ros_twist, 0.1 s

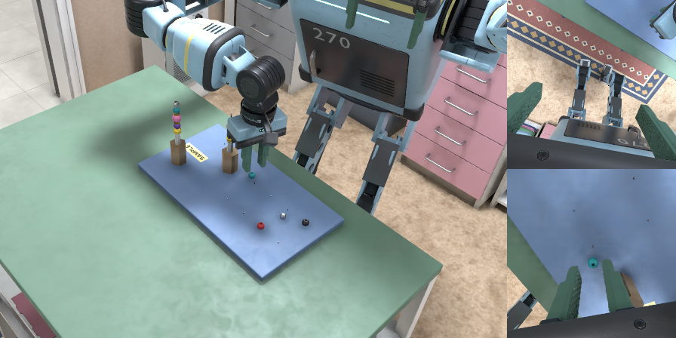R 432 -55 61, 0 0 -100, 87 -50 0, 26. L 281 104 354, 0 0 -100, 0 -100 0, 110. Base. Camera 1219 368 854, -65 -35 -67, -52 85 6

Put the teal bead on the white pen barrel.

right_twist: {linear: {x: 0.000, y: 0.000, z: 0.000}, angular: {x: 0.00, y: 0.00, z: 0.00}}
right_gripper: {position: 0.026}
left_twist: {linear: {x: 0.000, y: 0.000, z: 0.000}, angular: {x: 0.00, y: 0.00, z: 0.00}}
left_gripper: {position: 0.110}
cmd_vel: {linear: {x: 0.000, y: 0.000}, angular: {z: 0.00}}
